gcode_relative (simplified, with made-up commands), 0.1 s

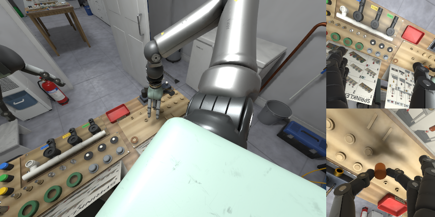R 363 -414 97, 0 1 -100, -37 93 0, 19, tips 0 -20 144, 23 80 145, 0 17 146, -23 78 145. L 556 -67 363, 0 0 -100, 0 -100 0, 126, tips 0 76 145, 23 -74 147, 0 -74 147, -23 -74 147. Camera 95 -66 623, 33 -52 -79, -84 -54 0

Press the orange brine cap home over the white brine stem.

T1 G91 G1 X-1.1 Y-15.6 Z0.6 A0.1 B0.4 C3.8 S4.7
